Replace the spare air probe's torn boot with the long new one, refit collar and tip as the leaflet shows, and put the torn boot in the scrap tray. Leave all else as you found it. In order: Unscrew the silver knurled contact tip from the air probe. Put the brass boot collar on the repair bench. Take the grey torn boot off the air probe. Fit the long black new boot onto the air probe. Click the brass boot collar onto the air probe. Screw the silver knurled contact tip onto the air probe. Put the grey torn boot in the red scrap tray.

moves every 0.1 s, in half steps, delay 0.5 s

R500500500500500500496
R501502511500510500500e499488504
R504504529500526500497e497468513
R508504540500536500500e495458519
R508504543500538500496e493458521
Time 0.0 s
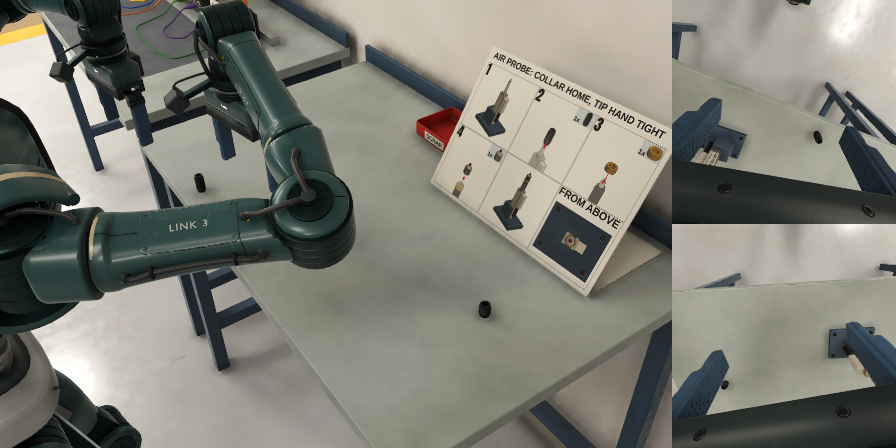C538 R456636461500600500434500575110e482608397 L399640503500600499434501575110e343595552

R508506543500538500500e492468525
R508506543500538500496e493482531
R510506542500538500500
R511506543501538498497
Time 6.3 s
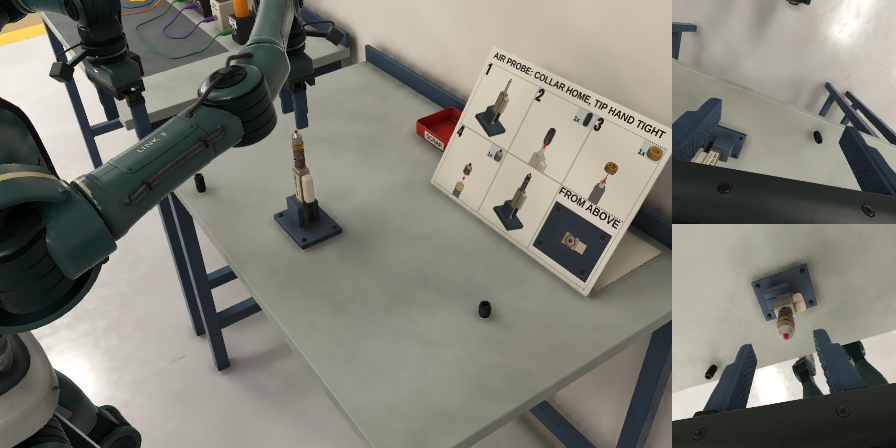C538 R468649521500600500544500410054e458600447 L399640503500600499434501575110e343595552

R500504500500536500500
R498506499500536500500
R498506499500536500500
R500504500500536500500
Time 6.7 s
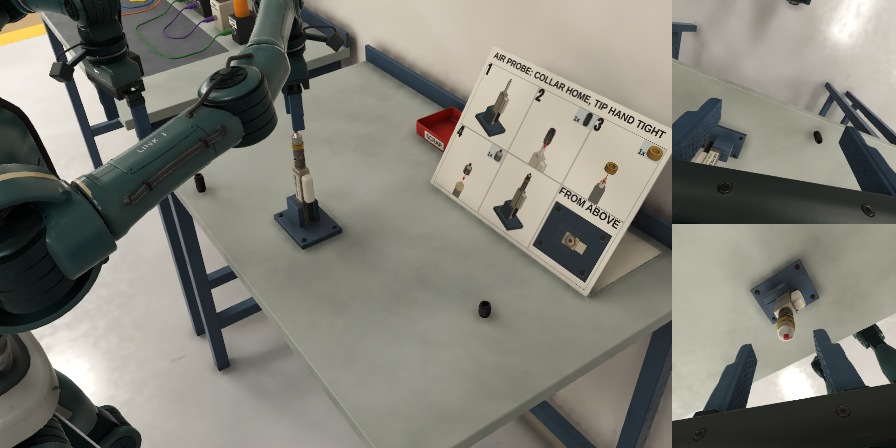C538 R468650521500600500520500402054e458601446 L399640503500600499434501575110e343595552

R500504500500536500500
R500504500500536500497
R500504500500536500500
R500504500500536500500
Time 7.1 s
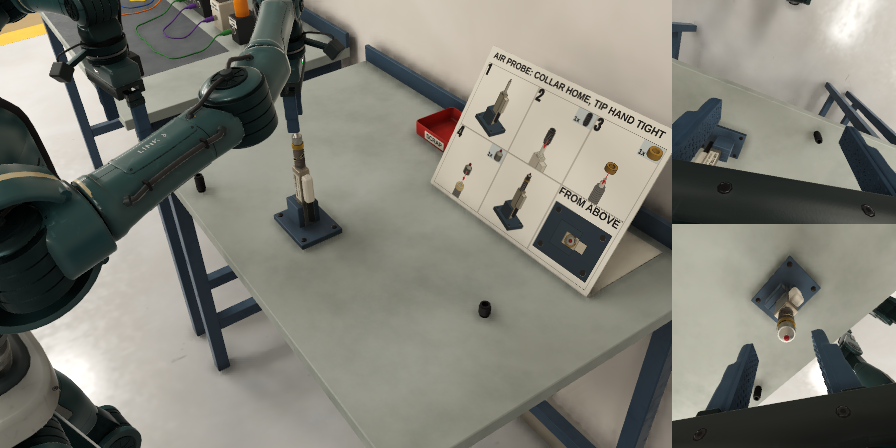C538 R467651521500600500493500400051e458601446 L399640503500600499434501575110e343595552

R500504500500536500500
R500504500500536500500
R500504500500534500500
R500504500500534500500
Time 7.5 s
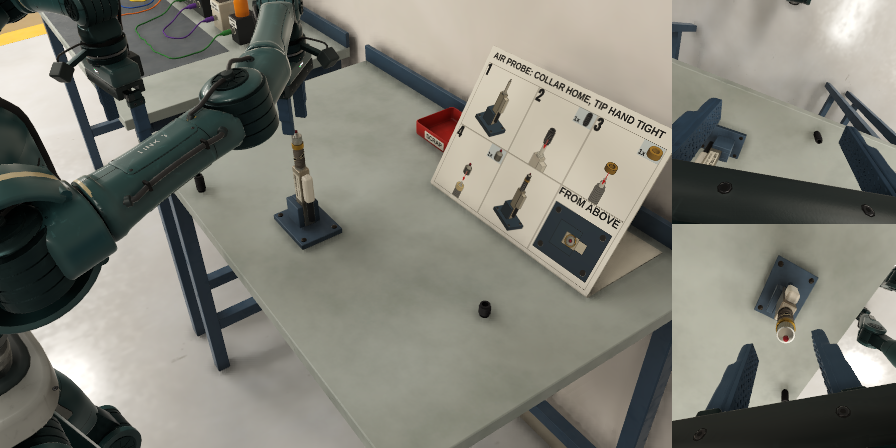C538 R467652521500600500465501406050e458601446 L399640503500600499434501575110e343595552

R500504500500536500497
R500504500500536500500
R500504500500536500500
R498504499500536500500
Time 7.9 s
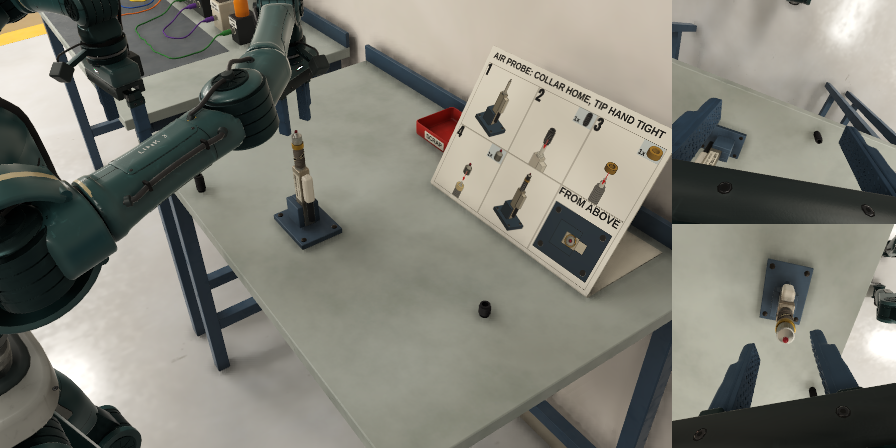C538 R467652521500600500441501419048e458601446 L399640503500600499434501575110e343595552

R498504499500536500500
R501504498500532500500
R501502498500520500500
hold
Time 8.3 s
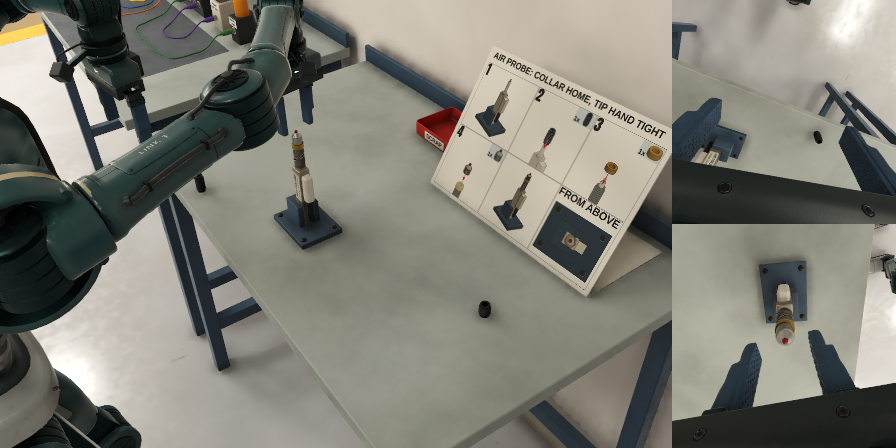C538 R467653521501600500421501438045e458602446 L399640503500600499434501575110e343595552

R500500500
hold
R500502500500500500495
R500506500500504500500
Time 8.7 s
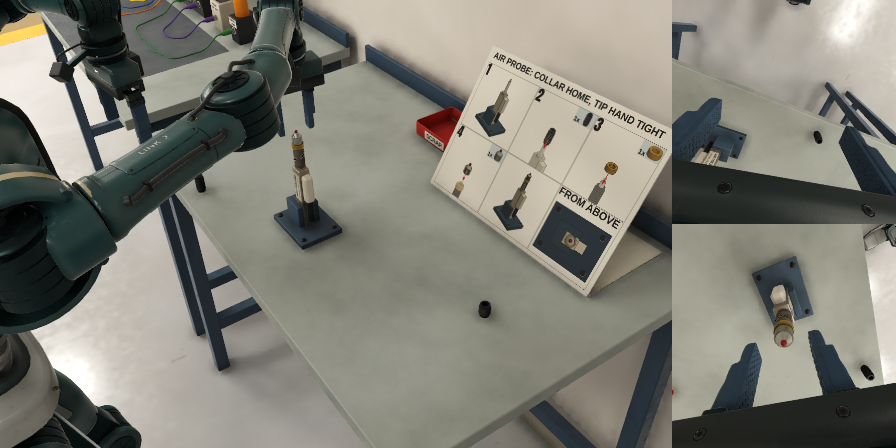C538 R467654520501600500408501461045e459602446 L399640503500600499434501575110e343595552

R500514500500508500494
R500516500500508500500
R500516500500508500497
R500516500500510500500
R501516498500510500500
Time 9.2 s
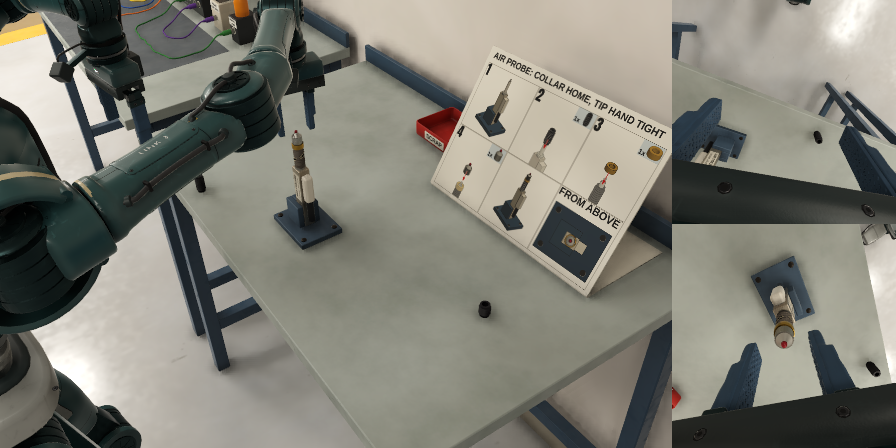C538 R467654520501600500407501464042e459602446 L399640503500600499434501575110e343595552

R501510498
hold
hold
R499500502500500500467
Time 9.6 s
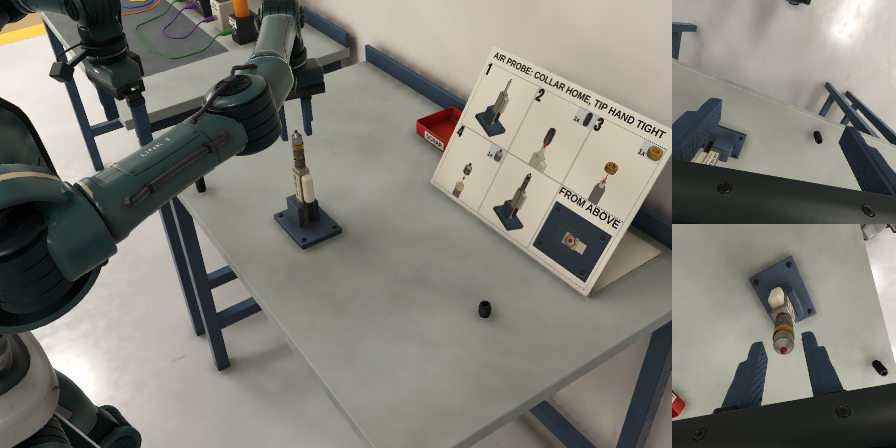C538 R467657520501600500405501470033e459604446 L399640503500600499434501575110e343595552

hold
R500500500
hold
hold
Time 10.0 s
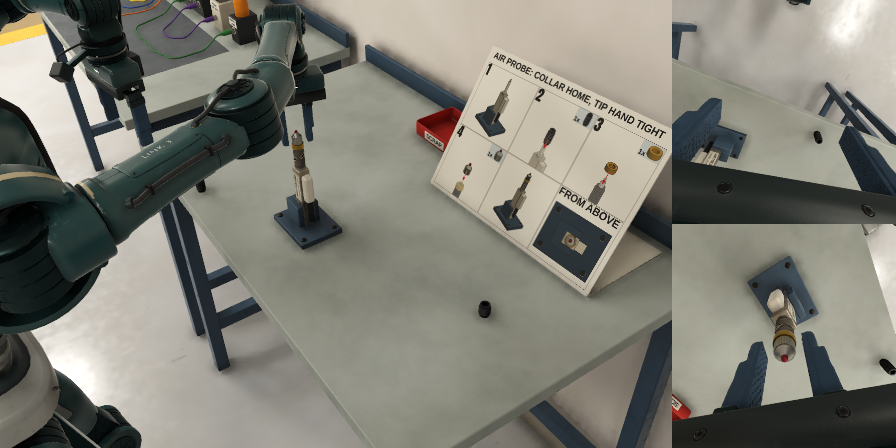C538 R467660520501600500403501474033e459605446 L399640503500600499434501575110e343595552

hold
hold
hold
R500500500500456500500
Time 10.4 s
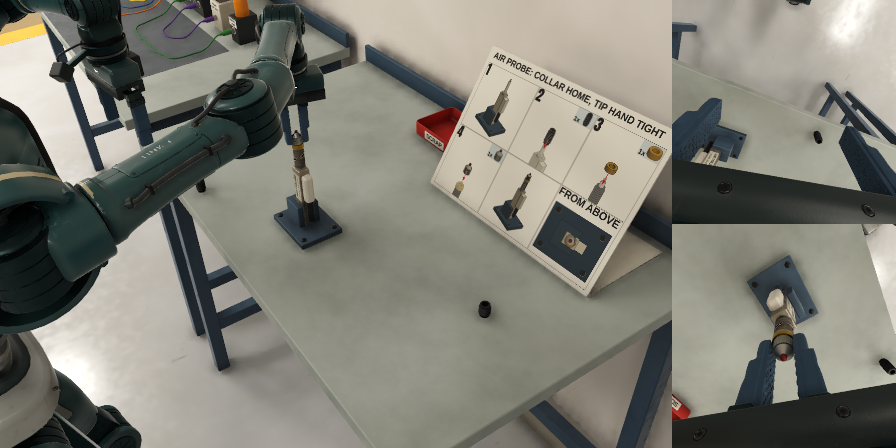C538 R467660520501600500403501474018e459605446 L399640503500600499434501575110e343595552

R500500500500410500500
R501500498500394500500
R501500498500394500500
R501500498500394500500
R501500498500402500500
R503500500500438500500
hold
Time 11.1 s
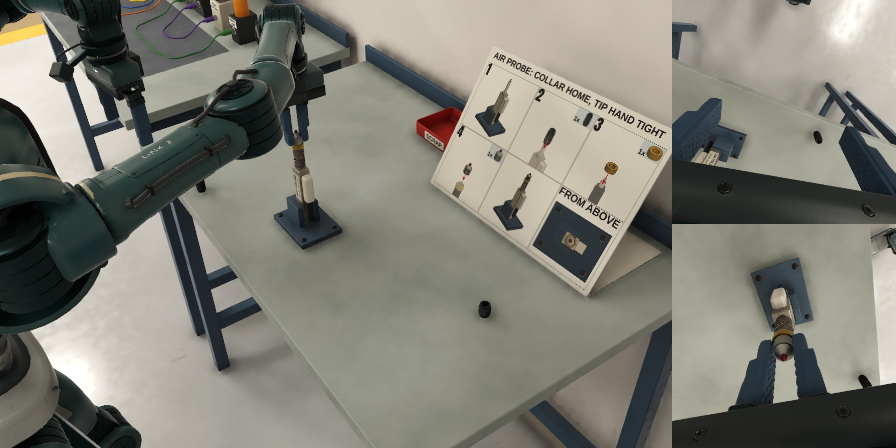C538 R467660520501600500417501445018e459605446 L399640503500600499434501575110e343595552

hold
R502500501500500500500
hold
hold
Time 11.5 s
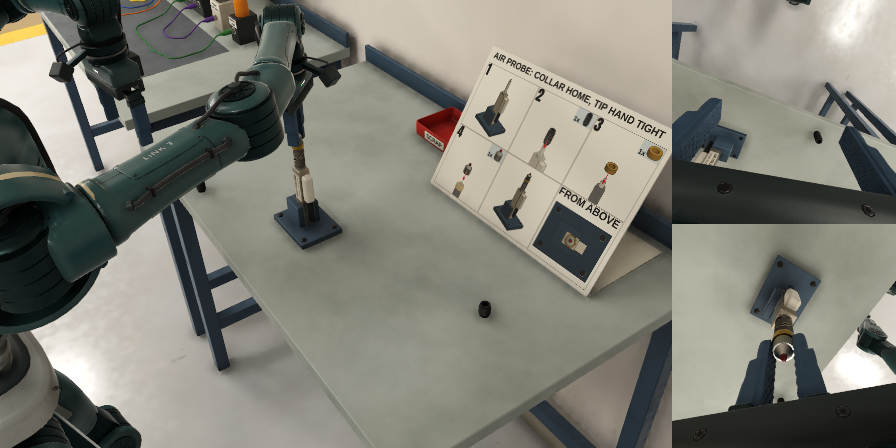C538 R467660520500600501480501402018e460605445 L399640503500600499434501575110e343595552

R503500500500456500500
R503500500500410500500
R502500501500392500500
R502500501500390500500
R502498501500390500500
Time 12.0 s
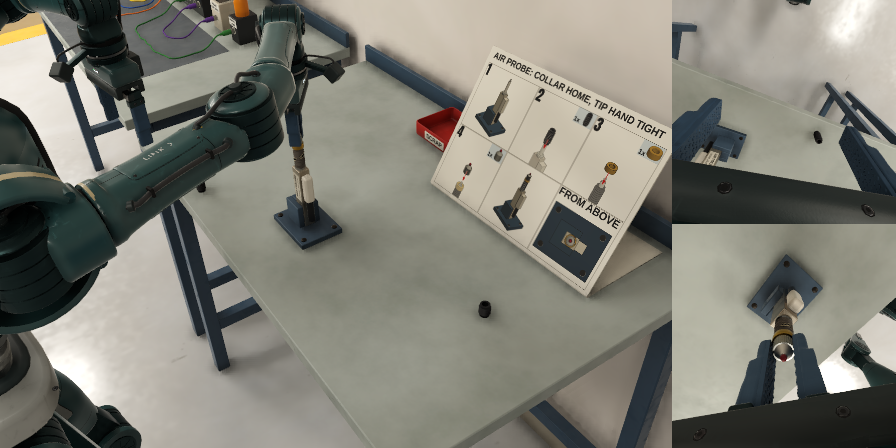C538 R467660520500600501490501400018e460606445 L399640503500600499434501575110e343595552

R502498501501390498500
R502498501501390498500
R500498503500390500500
R500498503500390500500
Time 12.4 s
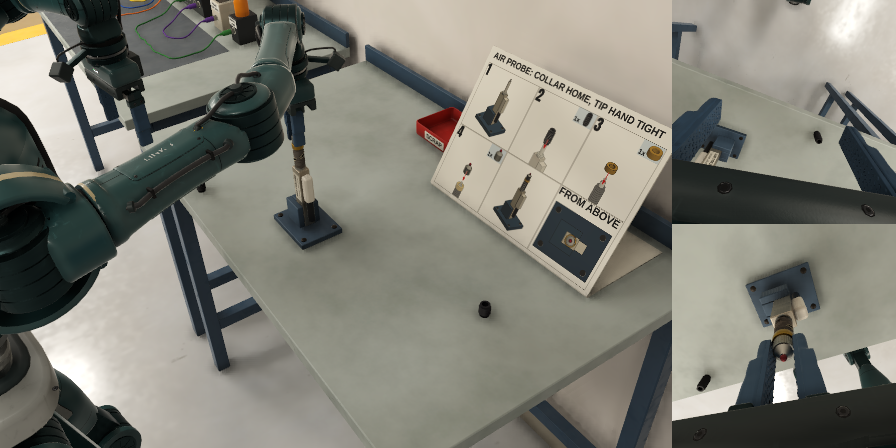C538 R467660520499600500552501415018e460606445 L399640503500600499434501575110e343595552

R500498503500390500500
R500498503502390501500
R500498503502390501500
R500498503502390501500
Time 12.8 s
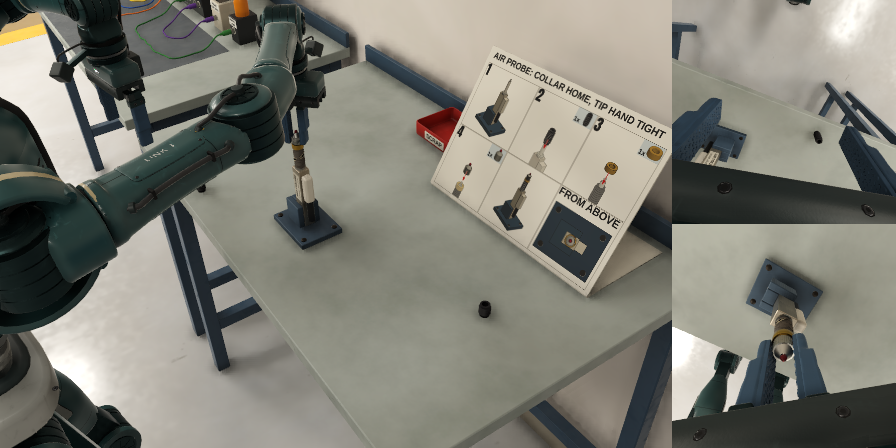C538 R467660520499600500598501481018e460606445 L399640503500600499434501575110e343595552

R499498502502390501500
R499498502500390500500
R499498502500390500500
R499498502502390501500
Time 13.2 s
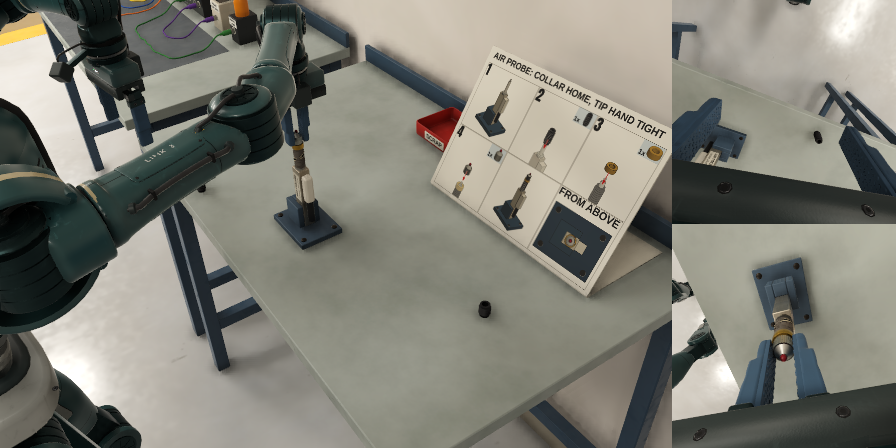C538 R467660520500600499580501560018e460607446 L399640503500600499434501575110e343595552

R499498502500390500500
R497498500500390500500
R498498499500390500500
R498496499500390500500
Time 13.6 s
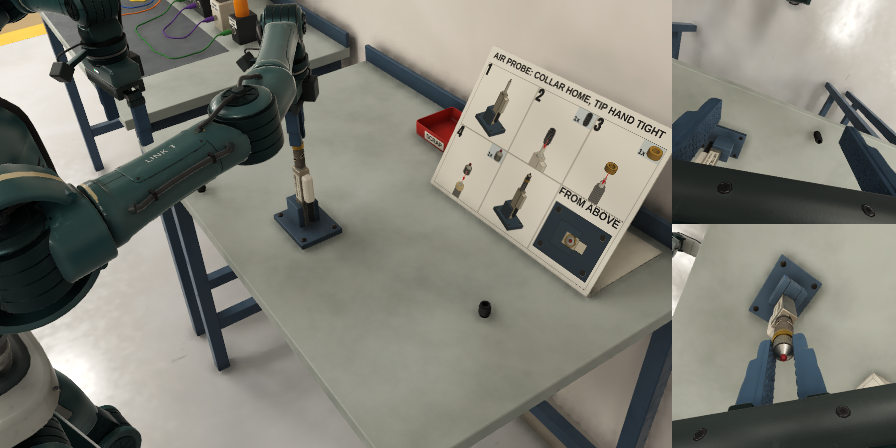C538 R467660520500600499510501599018e460607446 L399640503500600499434501575110e343595552

R498496499500398500500
R498496499500436500500
hold
hold
